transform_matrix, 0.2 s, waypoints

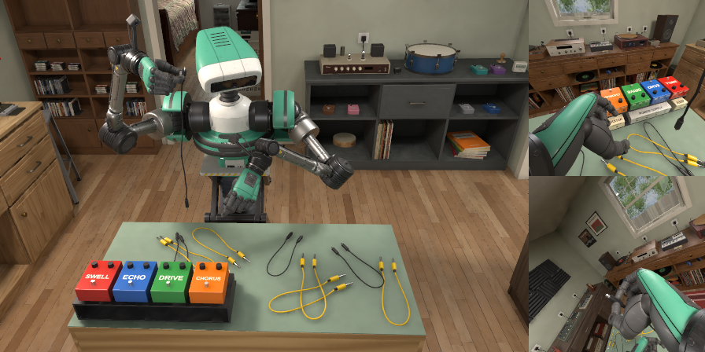R 502 -37 630, 0 97 -26, 100 0 0, 0, tips 17 35 106, 19 55 108, 7 45 63, -10 43 56, -22 41 51. L 502 32 227, 0 -58 -82, -100 0 0, 32, tips 15 -14 124, 15 -79 125, 6 -44 75, -10 -41 66, -21 -39 60. Base. Camera 1553 226 992, -85 -6 -53, -5 100 -3
right matrix: 0.002 1.000 -0.002 0.502 0.259 0.002 0.966 -0.037 0.966 -0.002 -0.259 0.630; gripper: 0.000; thumb: 0.017 0.035 0.106; index: 0.019 0.055 0.108; middle: 0.007 0.045 0.063; ring: -0.010 0.043 0.056; little: -0.022 0.041 0.051
left matrix: 0.002 -1.000 -0.001 0.502 -0.817 -0.001 -0.576 0.032 0.576 0.002 -0.817 0.227; gripper: 0.032; thumb: 0.015 -0.014 0.124; index: 0.015 -0.079 0.125; middle: 0.006 -0.044 0.075; ring: -0.010 -0.041 0.066; little: -0.021 -0.039 0.060
base: 0.000 0.000 0.000

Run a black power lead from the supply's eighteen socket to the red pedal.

right matrix: 0.003 1.000 -0.002 0.502 0.263 0.001 0.965 -0.037 0.965 -0.003 -0.263 0.630; thumb: 0.018 0.041 0.102; index: 0.020 0.047 0.103; ring: -0.010 0.043 0.055; little: -0.021 0.041 0.052
left matrix: 0.004 -1.000 0.001 0.502 -0.821 -0.004 -0.570 0.031 0.570 0.001 -0.821 0.227; gripper: 0.033; thumb: 0.014 -0.014 0.125; middle: 0.006 -0.043 0.075; ring: -0.010 -0.040 0.066
